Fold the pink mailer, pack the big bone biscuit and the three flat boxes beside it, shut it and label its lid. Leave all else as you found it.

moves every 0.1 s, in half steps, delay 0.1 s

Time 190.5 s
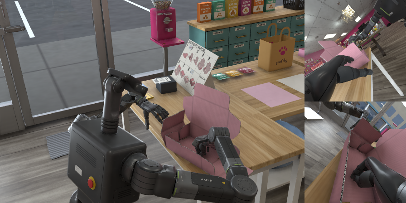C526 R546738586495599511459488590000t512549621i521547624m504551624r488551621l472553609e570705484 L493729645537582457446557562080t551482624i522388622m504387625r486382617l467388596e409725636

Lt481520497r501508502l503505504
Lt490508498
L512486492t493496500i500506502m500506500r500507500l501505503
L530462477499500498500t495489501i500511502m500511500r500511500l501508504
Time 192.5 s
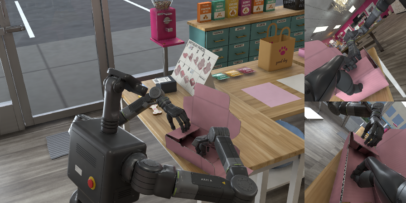C526 R546738586495599511459488590000t512549621i521547624m504551624r488551621l472553609e570705484 L522722617527591469440540569050t515483624i521419625m504417624r488415621l473417611e431723636

L507524491521500518500t500502500i500497500m500498501
L506530494519500519500t500504501
L503536497517500518500t500501500e510486505
L500536500517500518500t500499500
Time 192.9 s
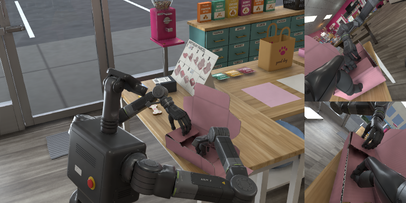C526 R546738586495599511459488590000t512549621i521547624m504551624r488551621l472553609e570705484 L523724616516597482436524573054t515485624i521417625m504415624r488419621l473417609e434719638

L497534503515500514500
Lt500495500i500505500m500505500r500504500l500505500
R501528496 Lm500505500
R501526496 L498498501501500502500t500495500i500505500m500505500r500504500
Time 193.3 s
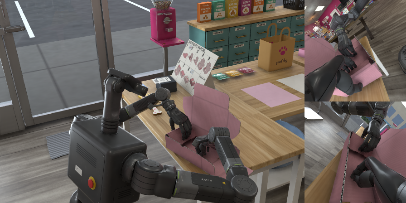C526 R546738586495599511459488590000t512549621i521547624m504551624r488551621l472553609e570705484 L522729617509599489435514575050t516483624i521418625m504417625r488421621l473419609e435717638

Lt500494500i500504500m500504500r500503500l500503500
Lt500492499i500504500r500503500
Lt500490499i500505500m500504500r500503500l500502500
Lt501489498i500505499m500504499r500503500l500502500
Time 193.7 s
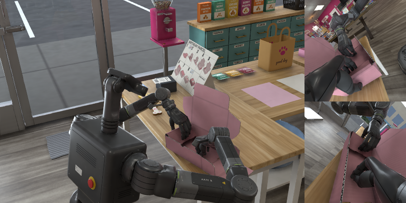C526 R546738586495599511459488590000t512549621i521547624m504551624r488551621l472553609e570705484 L522729617509599490435514575046t515482624i521421625m504421625r488424621l473423609e435717639

Lt501489498i500506499m500505499r500503500l500503500
Lt501491499i500504500r500504500
L501498497t500494499i500501500m500501500
Lt500497499r500502500
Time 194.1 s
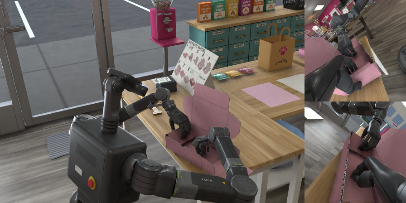C526 R546738586495599511459488590000t512549621i521547624m504551624r488551621l472553609e570705484 L522729617509599490435513575040t515479624i521425625m504425625r488427622l473426609e435717639

L501500497t501494499
L500506500505500502500t501488498i500503500m500503500
L497512503509500507500t502480496i500506499m500505499
L497514503511500509500i500507499r500502500
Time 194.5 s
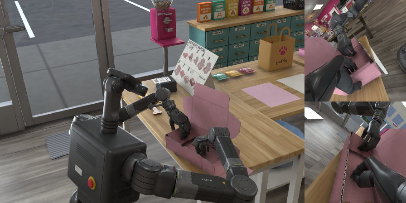C526 R546738586495599511459488590000t512549621i521547624m504551624r488551621l472553609e570705484 L522730617508599492435511575037t516478624i521425625m504425625r488428622l473426609e435717639

L497514503510500509500t502481496i500509499m500507499r500503499l500503500
L496516501510500509500t501483496i499509499m500507499l500504500
L497516503507500508500t501483496i499509499m500507499r500503499l500504500
L497512503t501483495i500509498m500506499l500504500
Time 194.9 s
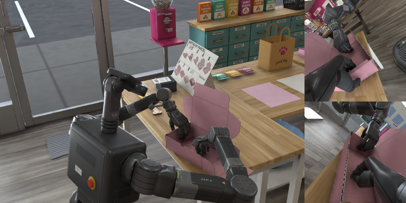C526 R546738586495599511459488590000t512549621i521547624m504551624r488551621l472553609e570705484 L520732619501600499434501575020t516468622i521433624m504432624r488431621l473429609e436715639

L497510503t502483494i500508498m500506499l500504500
L499508503t502483494i500509498m500506499r500501500l500504500
Lt502483494i500510498m500507499r500501500
Lt502482493i500511497m500507498l500502500
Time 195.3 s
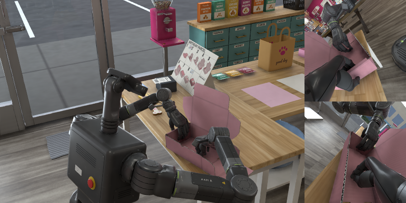C526 R546738586495599511459488590000t512549621i521547624m504551624r488551621l472553609e570705484 L520733620500600500434501575013t516464622i521436624m504435624r488432620l472434609e436715639

Lt502480492i499511497m500507498r500502500l500502500
Lt502479492i499512497m500507498l500503500
Lt502478491i499511497m500507498r500502500
Lt502477490i500511496m500507498r500502500
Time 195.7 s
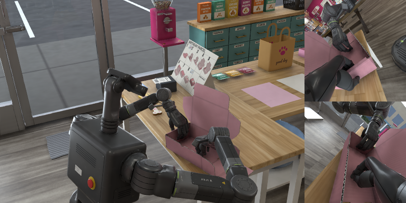C526 R546738586495599511459488590000t512549621i521547624m504551624r488551621l472553609e570705484 L519733620500600500434500575007t516462622i520440624m504439623r488434620l472437609e436715639

Lt502477490i500511496m500506498l500502500
Lm501506498r500502500
hold
L502500499t502477490r500502500
Lm500506498
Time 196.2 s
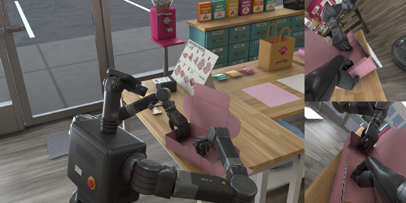C526 R546738586495599511459488590000t512549621i521547624m504551624r488551621l472553609e570705484 L519733621500600500434500575004t516460622i521441624m505441623r488437620l472439609e436715639

Lt502478490r500502500
Li499512496m500507497
Lr500502500
L502500499
hold
L502500499t502477489i500514494m500509496r500502500l500501500
Ll500503500
Lt501486494i500508497m500506498l500501500
Lt500497499i499501500m500501500r500500499l500499500
Lt500501500i499499500m500499500r500499500l500498500
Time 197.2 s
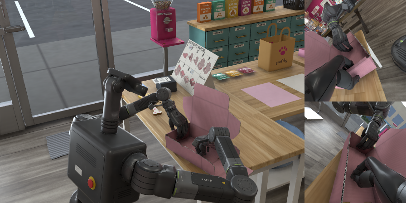C526 R546738586495599511459488590000t512549621i521547624m504551624r488551621l472553609e570705484 L519733621500600500434500576005t516460622i521441624m504440624r488440621l472440609e436715639

Lt500501500i499498500m500498500r500497500l500497500
L500500500t500501500i500498500m500497500r500497500l500497500
Lt500502500i500497500m500497500r500496500l500496500
Lt499508500i500494500m500495500r500495500l500493500
Lt499511502i500495501m500496501r500496501
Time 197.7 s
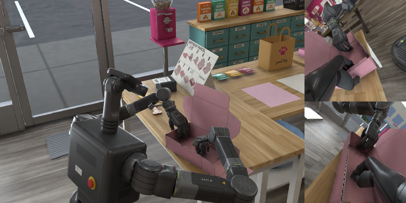C526 R546738586495599511459488590000t512549621i521547624m504551624r488551621l472553609e570705484 L519733621500600500434500575010t516463622i520438624m504437624r488437621l472436609e436715639

Lm500497501r500497501
Li501499501m500498501l500498500
hold
Lt500501500
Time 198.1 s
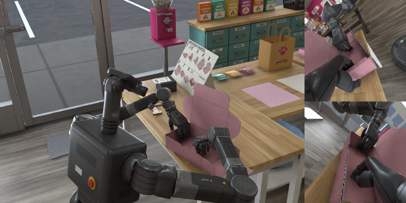C526 R546738586495599511459488590000t512549621i521547624m504551624r488551621l472553609e570705484 L519733621500600500434500575026t515473624i521433626m504433625r488432622l472430609e436715639

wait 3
R499502496 L501488496i500499500
R499480496 L504476494
R498466494497498499500 L504460494
R503462490500496500500t507524487 L501452496
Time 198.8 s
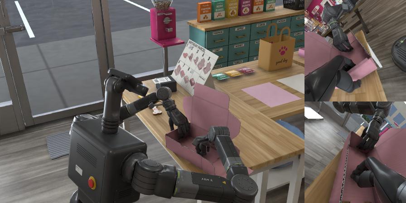C526 R546737586495599510459489590000t512549621i521547624m504552625r488551621l472553609e571705484 L520731621500600500434500575027t515474624i521432626m504432625r488432622l472430609e436714640

R512476481500492500500 L499450496
R526486470500490500500 L499458496
R536490458499490498500 L499464498
R544492449499492498500 L497470499t500498500i500504500m500503500r500503500l500503500
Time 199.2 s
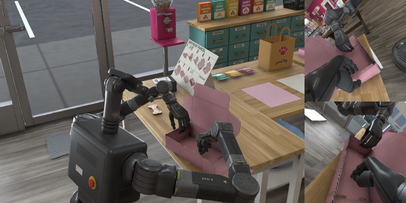C526 R549731582495599509454490588000t512550621i521548624m504552625r488551621l472553609e571702482 L520721620500600500434500575027t515474624i521432626m504432625r488432622l472430609e439709640

R549496441500492500500 L497478499t500496500i500506500m500505500r500505500l500505500
R552498436498490501500 L499486496500498500500t500496500i500506500m500505500r500505500l500505500
R554498437498490501500e497490454 L507490485500492500500t500496500i500506500m500505500r500505500l500505500
R556498441498490501500 L516492471500490500500t500497500i500506500m500505500r500505500l500505500
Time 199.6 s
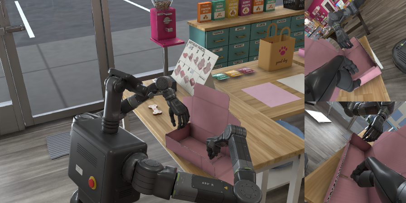C526 R559730570495599509449490585000t512550621i521548624m504552625r488551621l472553609e571702472 L520716620500600500434500575019t515471624i521437626m504437625r488436622l472434609e440707641

R557498444497490499500 L521496463500488500500t500497500i500506500m500505500r500505500l500505500
R553498452497490499500 L523500462500488500500t500496501i500507500m500505500r500505500l500505500
R553498458497492499500 L521506463500488500500t500496501i500507500m500506500r500505500l500505500
R557498461497492499500 L520510466499490498500t500495500i500506499m500506500r500505500l500505500
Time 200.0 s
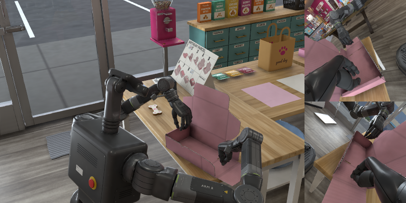C526 R571730559495600508443491581000t512550621i521548624m504552625r488551621l472553609e570700465 L524716613500600500428500569009t515467624i521444626m504442626r488442622l472440609e444707640

R561498468497492499500 L519518470499490498500t500493499m500505499r500505500l500505500
R560498479499492498500 L518524473500488500500t500493499l500504500
R556500496499494498500 L514528480500488500500m500502500
R549498508497494499500e509490544 L509528484500492500500t500497499i499502500m500501500
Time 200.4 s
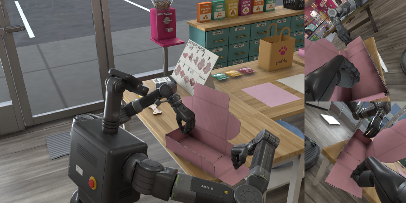C526 R584730552495600506438492578000t512550621i521548624m504552625r488551621l472553609e570699465 L529719607500600500423500563000t515461624i521449625m504449625r487448622l472446609e447709638

R546498522 L505528490500494500500t501487495i499508497m500504499
R546500529497498497500 L504530492499496498500t503475489i498515494m501507497
R547504532497498497500 L502534495499496498500t504468483i498519491m501509495
R550502536 L501536496500496500500t505470484
